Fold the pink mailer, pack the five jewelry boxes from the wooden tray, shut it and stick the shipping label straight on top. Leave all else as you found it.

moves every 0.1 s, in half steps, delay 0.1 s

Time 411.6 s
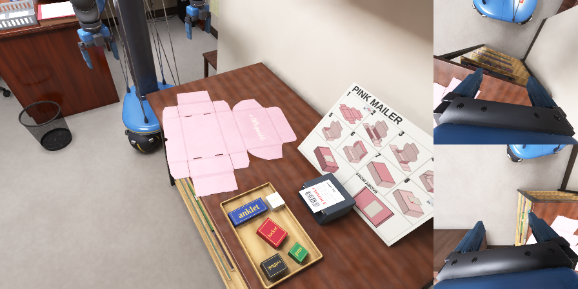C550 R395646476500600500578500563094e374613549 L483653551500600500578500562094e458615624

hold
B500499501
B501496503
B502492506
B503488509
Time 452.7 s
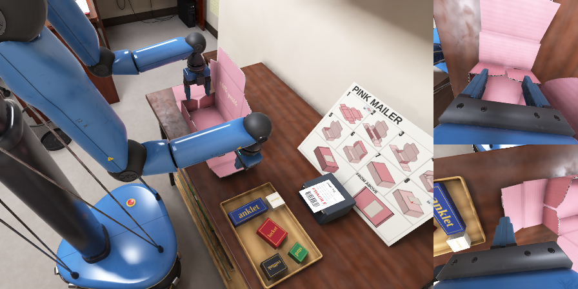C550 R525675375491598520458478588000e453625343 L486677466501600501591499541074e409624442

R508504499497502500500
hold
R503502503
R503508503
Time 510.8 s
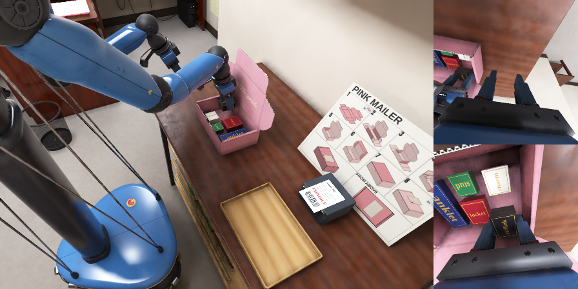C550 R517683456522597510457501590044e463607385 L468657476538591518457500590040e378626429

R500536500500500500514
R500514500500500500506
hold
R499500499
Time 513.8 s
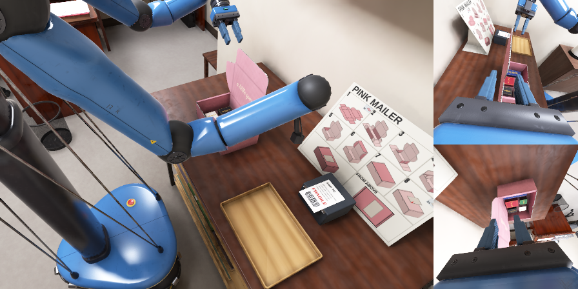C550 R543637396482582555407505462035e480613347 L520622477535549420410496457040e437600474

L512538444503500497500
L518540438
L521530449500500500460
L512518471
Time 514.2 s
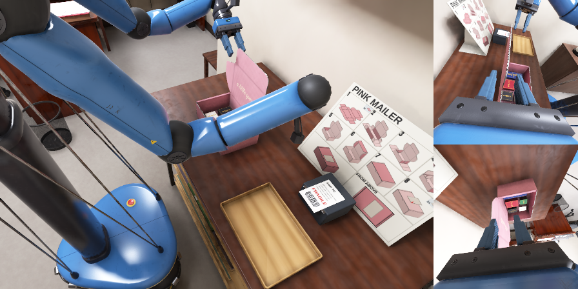C550 R543637396482582555407505462035e480613347 L524630465536550421409497458040e436604468

hold
hold
hold
hold
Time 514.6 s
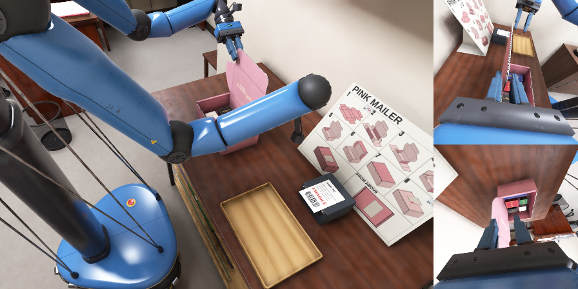C550 R543637397482582555407505462035e480613347 L524630465536550421410497457007e436604467

hold
L501498499
L500498497503500497500
L496500496510500482500
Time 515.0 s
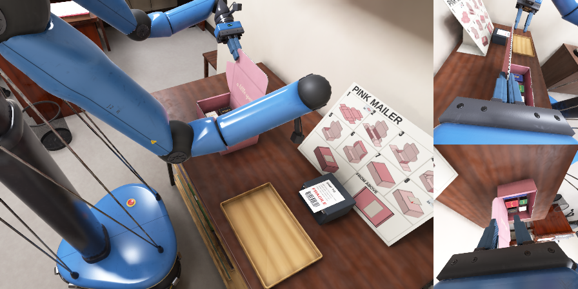C550 R544637396482582555407505462035e480613347 L524630464536550421410498457006e436605467

L490502496518500465500
L484504494524500446500
L481508491530500433500
L481514491537500423500
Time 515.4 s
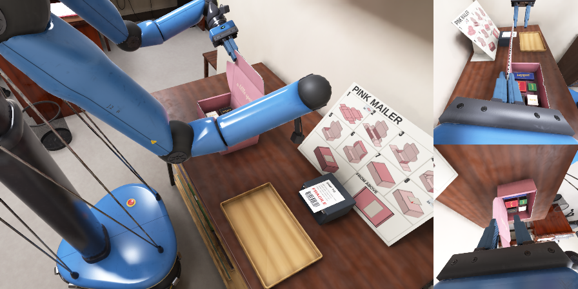C550 R543637396482582555407505462035e480613347 L521631463554546430416538461006e424615460

L483518493539500417500
L487522494540500418500
L491524495541500421500
L494526495538498424500
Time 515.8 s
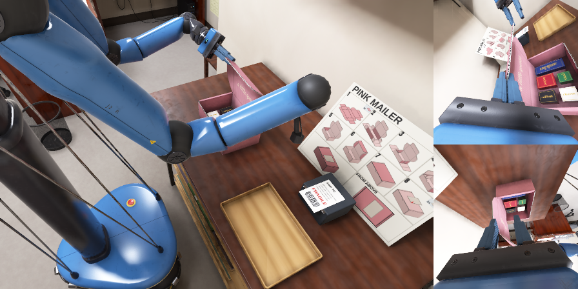C550 R543637396482582555407505462035e480613347 L517634461576523440458589480006e408623450

L497528497535498427500
L499524499532498437500
L500520500525498450515
L501514501517500469500
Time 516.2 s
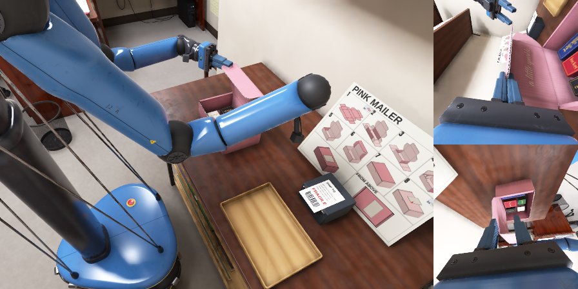C550 R543637396482582555407505462035e480613347 L517638461582498443504600502006e406624448

L503508500506500487500
hold
L500504500500500500519
L499498501491500519500
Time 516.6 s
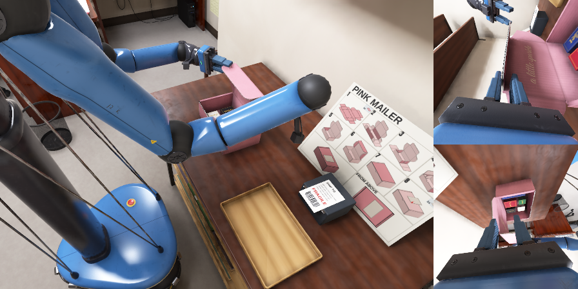C550 R543637396482582555407505462035e480613347 L517639461582494443510599505035e406624449

L496486504480500547500
L491478508471500563500
L472468526467500567500
L452460548470500567495
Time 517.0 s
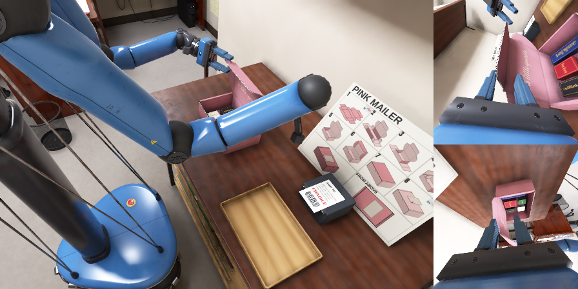C550 R544637396482582555407505462035e480613347 L514635464579517442469594486040e405624449

L460470551501510538500
L482488538540526498500
L496500529559538475505
L500502527562542472500
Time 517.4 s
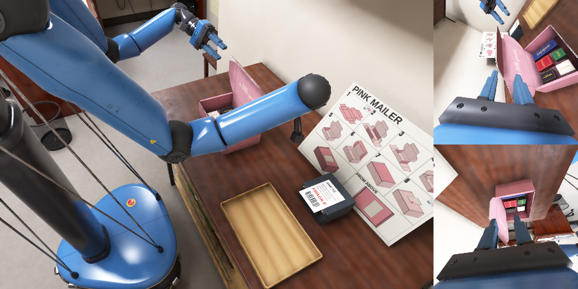C550 R543637397482582555407505462035e480613347 L508631473568537437461592512035e411621456

L500500527561544471500
L497500527559546470500
L497500527556548470500
L499500528555550471500
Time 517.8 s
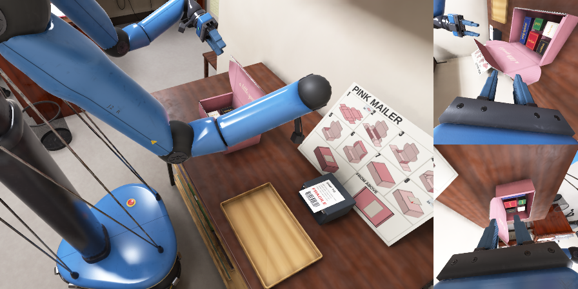C550 R543637396482582555407505462035e480613347 L508631479556552435495580559035e418616464

L502502525552552471500
L503506521551554473500
L507508517549556472500
R500500500 L508510512546558472500
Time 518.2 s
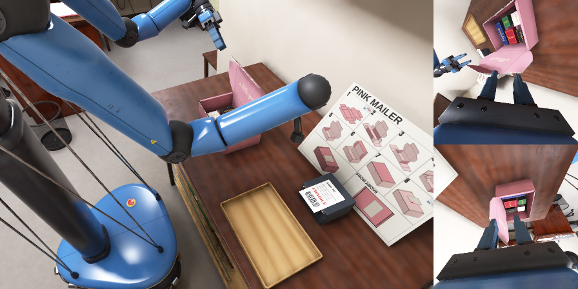C550 R544637396482582555407505462035e480613347 L509633485542566438539549578035e426610469

R511500515500498503500 L512514508542562473500
R528500535498494506500 L514516505540564474500
R534500543495492509500 L516516503537560477500
R531500541496494507500 L517516502533554478500
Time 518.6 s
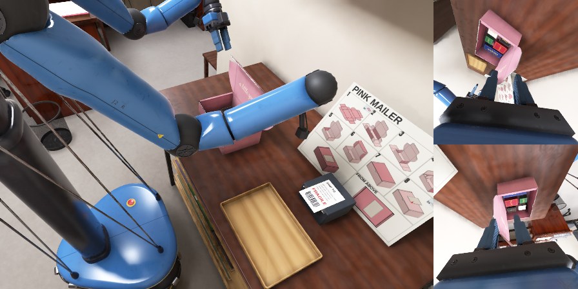C550 R548637402476582553409500459035e487608351 L512636486528577443579515559035e434604471

R520500529496496504500 L511510499523538486500
R511498515 L504504498514522491500
R503496505500500500500 L500500500507510495500
R500498500
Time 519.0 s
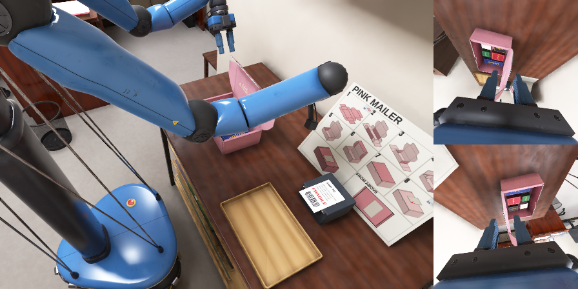C550 R551637407473582551410497457035e492603354 L514638486523582447590502543035e437603471

hold
hold
R498520511501502499500 L515520489501502499500
R496540523 L528538477501504499500
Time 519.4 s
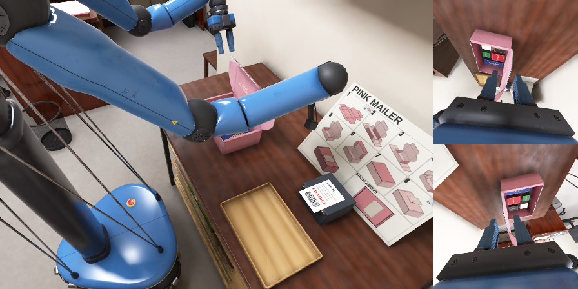C550 R551639408474582551409498458035e491604355 L516639485523582448591502542035e437602470

R490548529500502497500 L527546470
R490542526500502497465 L517544472501500499465
R491524516 L507528483
L501508493500500500500
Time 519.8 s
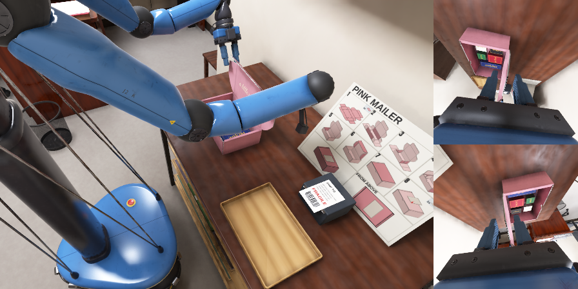C550 R550648413475582552409499458035e489605356 L520648480523582448591501541035e439603467

L500498500
hold
R500500500
hold
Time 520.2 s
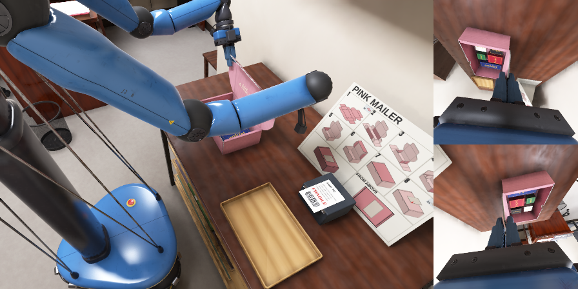C550 R550647413476582552409499459003e489605356 L520648480522582447591501541002e439602467

hold
R499500499500504500500 L499498499500496500500
R493500496500524500500 L493500496500476500500
R486500495500546500500 L487500491500454500500
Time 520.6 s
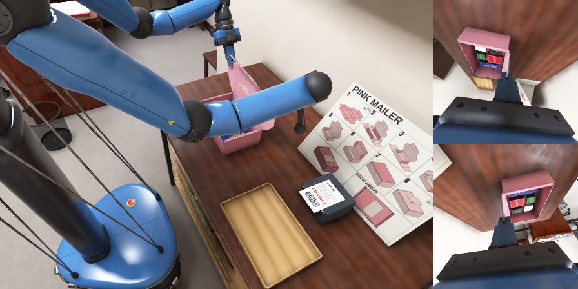C550 R549647413480582553406499466002e486608355 L520648480527582449588501548002e436605466

R476500494500568500500 L479500484501432501500
R469502496499586499500 L477500477501416501500
R463502502499594499500 L477500472501406499500
R464502508501598499500 L483502468503402497500
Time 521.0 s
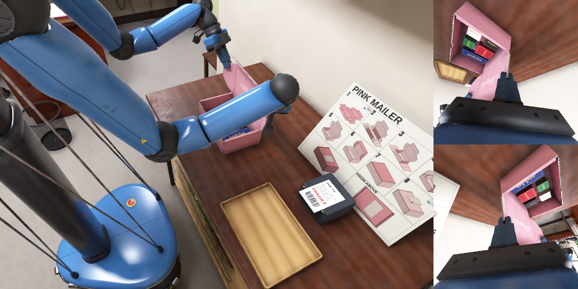C550 R543647413515582555403500526002e464621350 L515648475551582475544500590002e418620452

R465504512504594496500 L487502467501406493500
R467506513507588493500 L490504467501412490500
R467508513509580490500 L491508468500420484500
R465512512515572486500 L488510468500428479500
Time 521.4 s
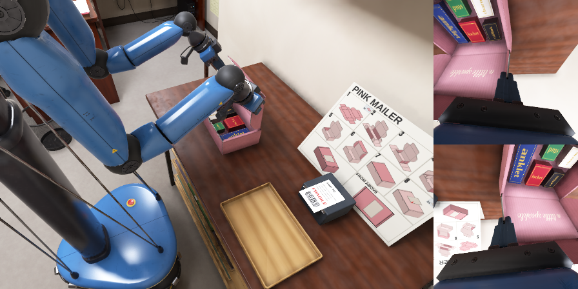C550 R536648415553577535442502582002e445626346 L512649468561577516477498597002e402626438

R471510509515556486500 L489510474500444479500
R482508505511534491500 L493506483499466486500
R486512501511516488500 L491510489503484484500
R478520494513506477500 L481518488510494474500
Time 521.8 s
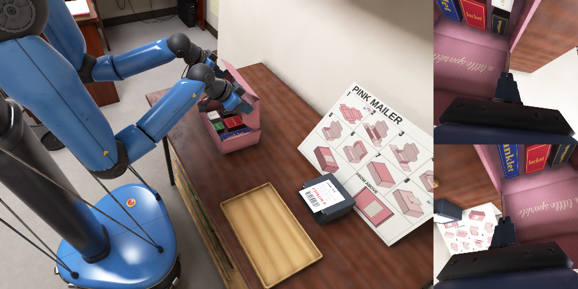C550 R532650416570567524469498595002e439627343 L510651464564567536449502586002e394627435

R471526488515502468500 L469524486515498465500
R468530485515500465500 L467526486516500464500
R471530485514498467500 L470526489516502466500
R479530487512496468500 L477528493517504469500
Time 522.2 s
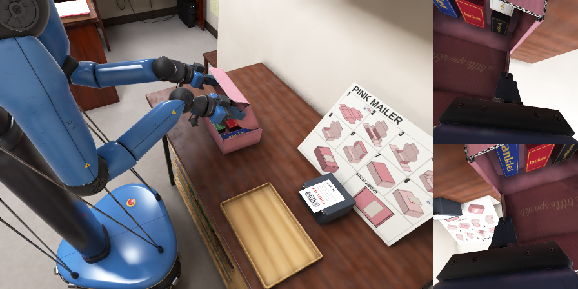C550 R525655414585543531468495595002e429627331 L503656461579543543450506586002e377627434

R484530488511496470500 L483528495517504472500
R485528490507496474500 L486524495514504478500
R487526491506496478500 L487522497512504481500
R488524492506496478500 L487520497512504481500
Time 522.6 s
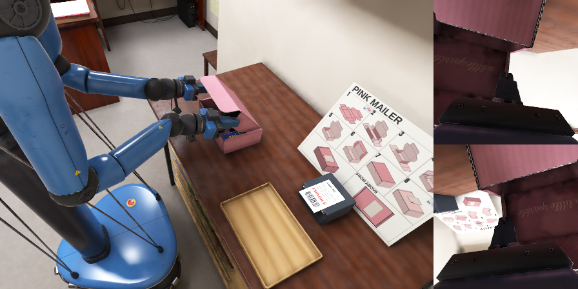C550 R522660412591522536464496593002e426626326 L500662460587522544454504589002e372626434

R490526491506498478500 L489522498512502481500
R491526492506498478500 L491522498512500481500
R491524495506498481500 L494520498510502482500
L497510497
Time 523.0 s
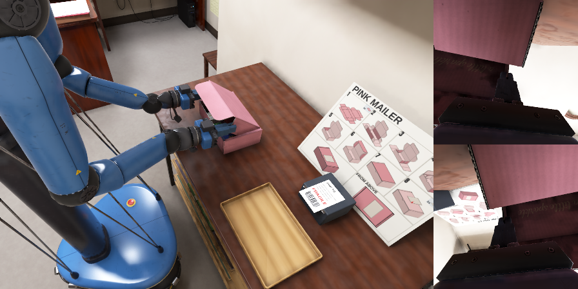C550 R520665410592504539461498592002e427626328 L498666459590505543457503590002e374626434

hold
R500504500499500501500
hold
hold
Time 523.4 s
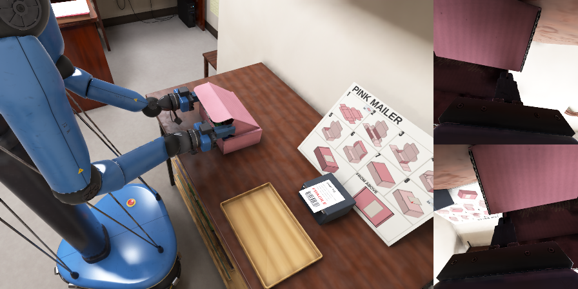C550 R520665410592503539461497592002e428626328 L498667459590504543457503590002e375626434

L501500499500500500528
hold
hold
hold
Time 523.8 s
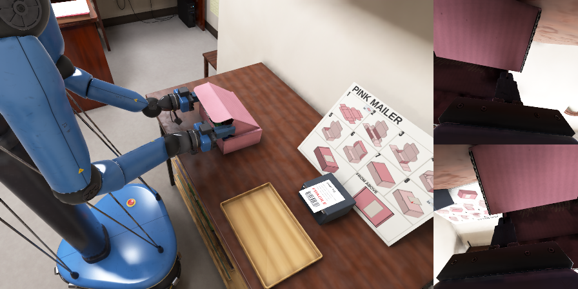C550 R520665410592503539461498592002e428626328 L498667459590503543457503590007e375626434

hold
hold
L487498497499500501500
L448494483498500506500
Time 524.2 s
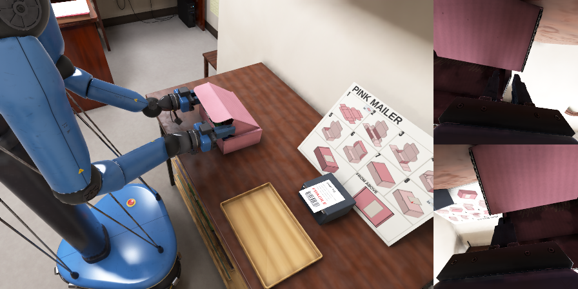C550 R520665410592503539461498592002e428626328 L497666459590504543457503590030e374626434

L422490476495500512500
L436484491493500517500
L464478511490500523500
L477478517489500525500
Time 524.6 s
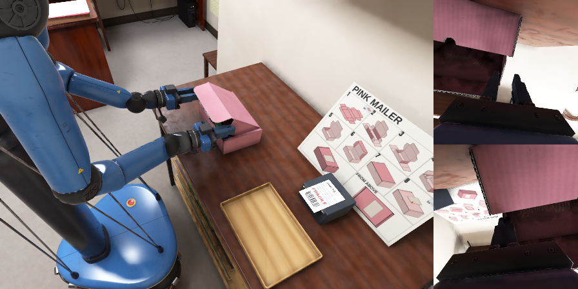C550 R520665410592503539461498592002e428626328 L483663457589518543456502590030e358622436

L478478515490500523500
L477478514490500523536
L484474512481494521500
L495466506469484520500
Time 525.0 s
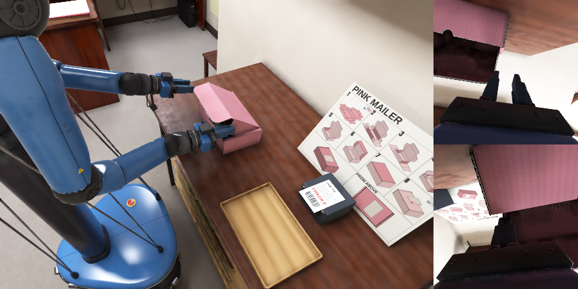C550 R520666410592503539461498592002e428626328 L479658460583537541454504589030e352620433

L500462500460476521500
L511462491450468517500
L523460483443458510500
L531458480441452506500
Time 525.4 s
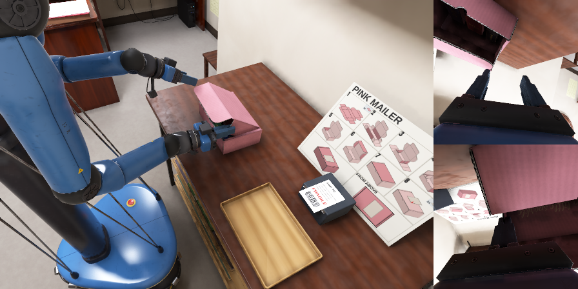C550 R520666410592503539461498592002e428626328 L481649458568561541433527569066e362624434

L533456478440450508500
L534460474441448509500
L536468468443448510500
L545488455444446517500
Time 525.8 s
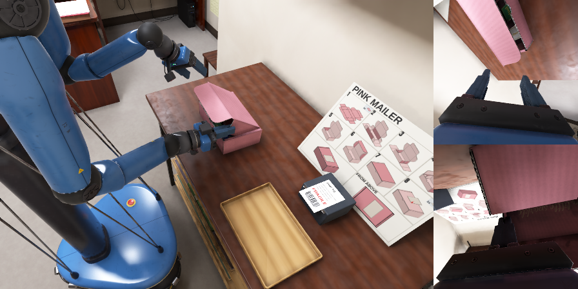C550 R520666410592503539461498592002e428626328 L488640452549582531413544523066e387627434

L555506442446444524500
L560518433449446527500
L558524431452448530500
L544530448465460528500
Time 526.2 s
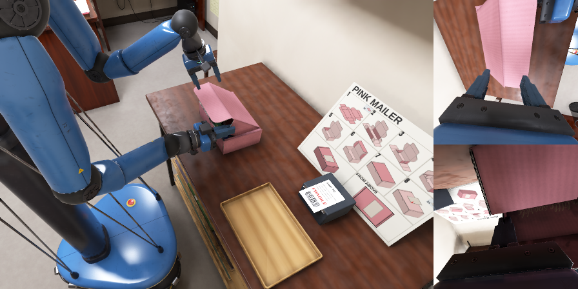C550 R520666410592503539461498592002e428626328 L500643437522597510407524471066e416622433

L525538472479476521500
L511546488490490515500
R500502500500500503528 L503544497498498511500
L499530499499500507500
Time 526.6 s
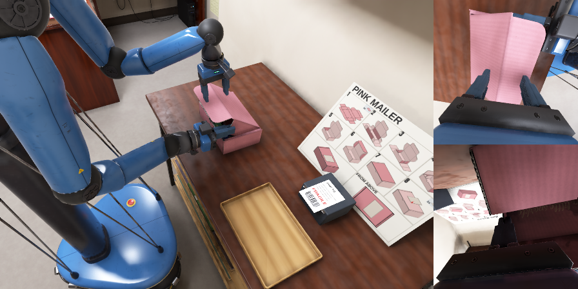C550 R520666410592503539461498592002e427626328 L504652433507600503409508459066e424619433

hold
R501502499499500501500
hold
R500500500
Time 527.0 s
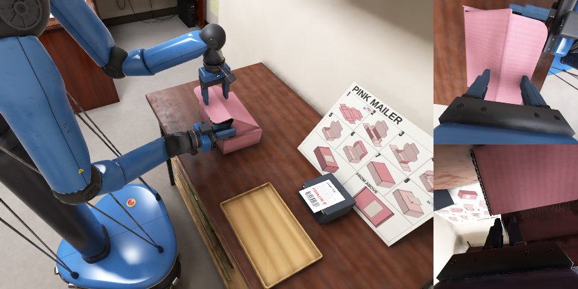C550 R520666410592503539461498592030e427626328 L503654433506600502409507459066e424619433

R497500500
R473496479496500507500
R442494454493500517500
R452494449487500526500
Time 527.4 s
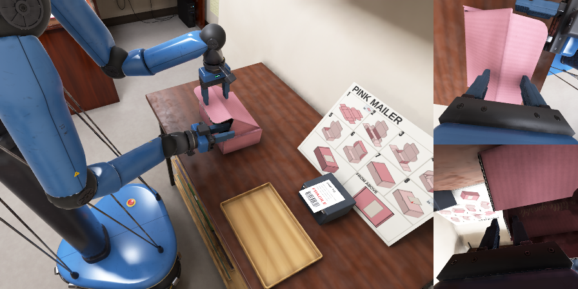C550 R514666405591511539461498592030e423625320 L504654433506600502409507459066e424619433

R483494456483500528500
R501492466482498529500
R505492470482498529540
R507494477479496527540
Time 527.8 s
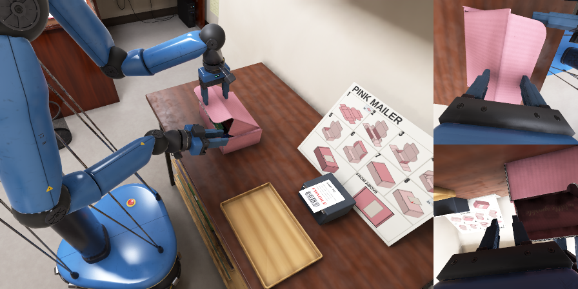C550 R512664397586536537460501592030e416622313 L503654433506600502409507459066e424619433

R512498487474492523540
R515500492471490520540
R515500492470490522540
R521500495462486525528
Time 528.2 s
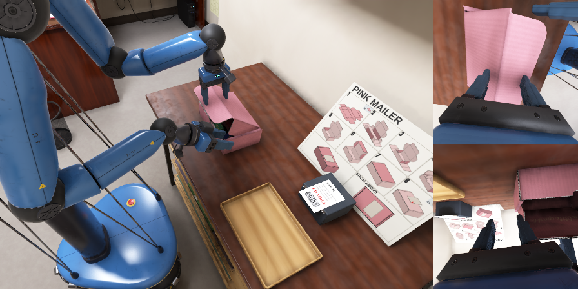C550 R515663394576557532454512588061e415623318 L503654433506600502409507459066e424619433

R529500494449480530500
R534500498444470533500
R534502504445460534500
R532506509456450531500
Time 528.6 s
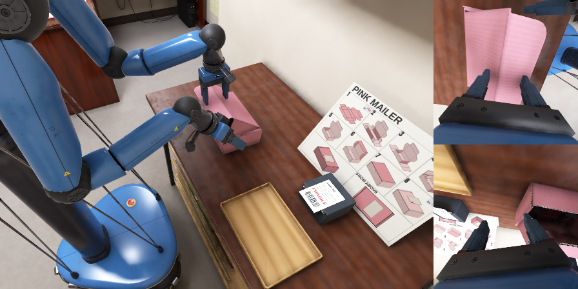C550 R522664394553582519431529566075e428627333 L503654433506600502409507459066e424619433

R527508518475440526500
R518510524490432523500
R513512528499428523500 L500500500
R512514529504428522500
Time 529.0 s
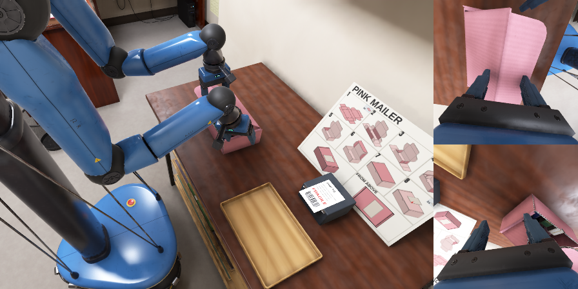C550 R526666399525592529404519520075e443626343 L503654433506600502409507459066e424619433

R512512529506430524500
R510512528504430522500
R510510525505430521500
R507506517505448515500
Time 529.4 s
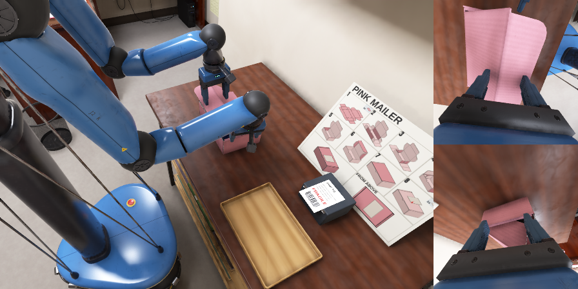C550 R528669405490592537405503468075e462621350 L503654433506600502409507459066e424619433

R505500507502476507500
R499500501
hold
hold
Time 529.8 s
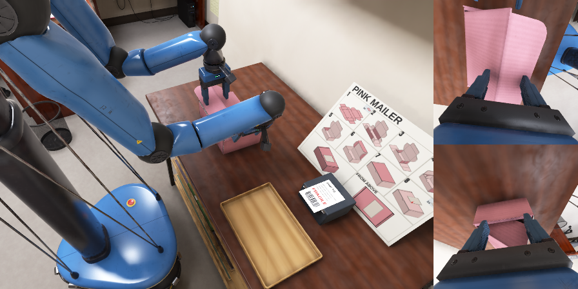C550 R529669406483591537409500458075e466620352 L504654433506600502409507459066e424619433

hold
R492516506500502500500
R487530512
R488532511500502500500
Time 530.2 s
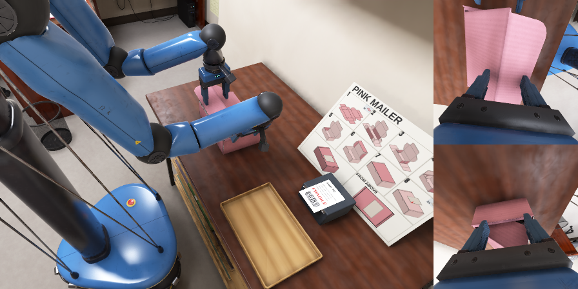C550 R527673407483591537409500459075e465620352 L503654433506600502409507459066e424619433

R492526506
R496524502
R500522500 L500502500501500499500
R500524500 L500512503504500496500
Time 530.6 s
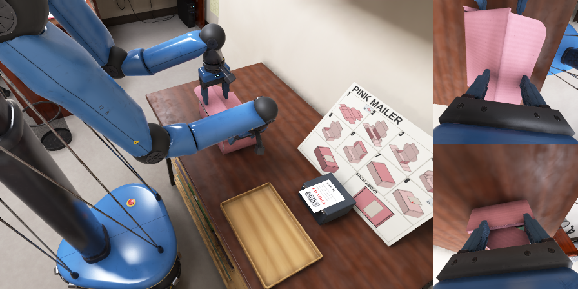C550 R526676408483591538409500459075e465620352 L503654433507600503409507459066e423619433

L503524505505500491500
L509528508505500488500
L516526512505500488500
L522524511505500488500
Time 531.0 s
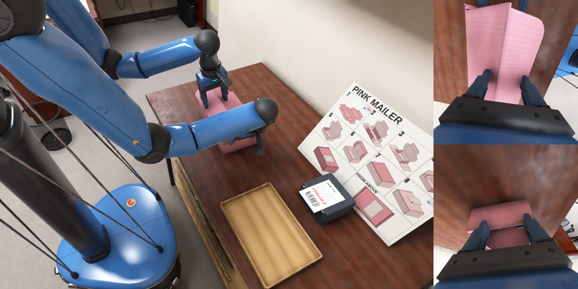C550 R526676408483591539409500459075e465620352 L504659434515599506410516460066e419621433

L526522513505500491500
L529522512504500493500
L531522514504500493500
L529522512504500493500
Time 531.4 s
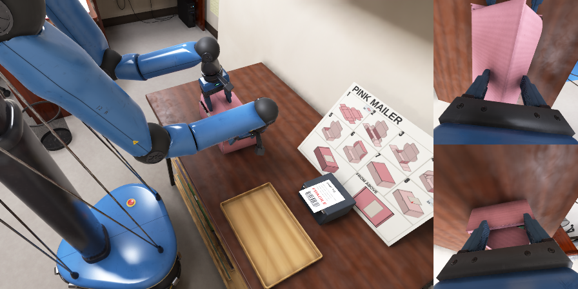C550 R526676408483591539409500459075e465620352 L509663436521597509411523460066e419621433

L525522511502500494500
L517526507
L510528504
L503530500
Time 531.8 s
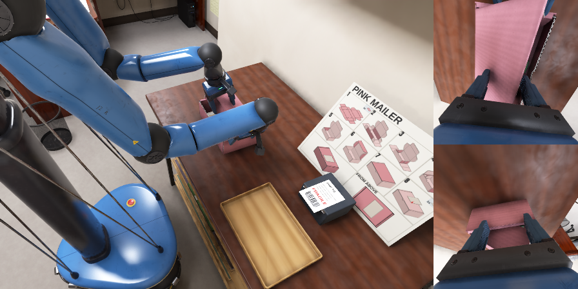C550 R526676408483591539409500459075e465620352 L512667438523597510412526460067e419621433

L494528495499500504500
L475520486496500510500
L459512480494502513500
L453510477492502515500
